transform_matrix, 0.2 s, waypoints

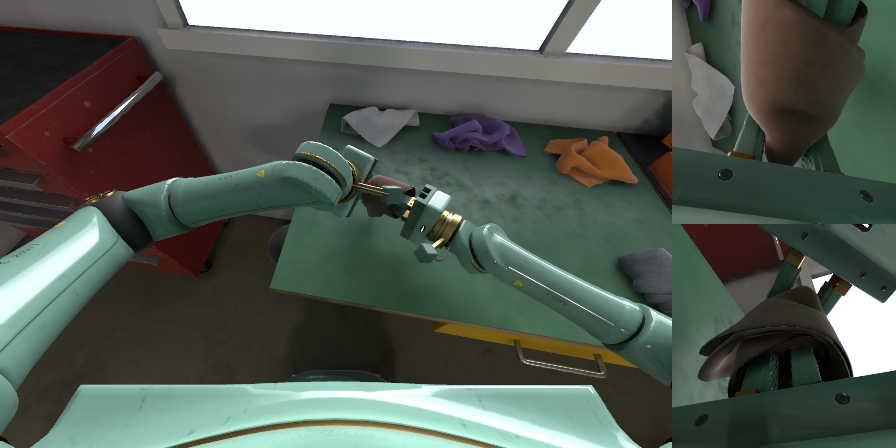R 480 -85 908, 60 80 -1, 4 -2 100, 12. L 508 -62 902, 57 -42 -70, -57 42 -71, 26. Base. Head 0 57. Camera 169 0 1281, 54 0 -84, 0 -100 0
right matrix: -0.799 0.045 0.600 0.480 0.600 -0.024 0.800 -0.085 0.050 0.999 -0.008 0.908; gripper: 0.012
left matrix: -0.593 -0.566 0.573 0.508 -0.805 0.419 -0.419 -0.062 -0.003 -0.710 -0.704 0.902; gripper: 0.026
base: 0.000 0.000 0.000
head: 0.001 0.999

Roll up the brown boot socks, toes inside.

right matrix: -0.801 -0.030 0.598 0.480 0.597 0.032 0.802 -0.084 -0.043 0.999 -0.008 0.908; gripper: 0.020
left matrix: -0.597 -0.564 0.571 0.506 -0.802 0.419 -0.425 -0.064 0.000 -0.712 -0.702 0.902; gripper: 0.023
head: 0.004 0.997
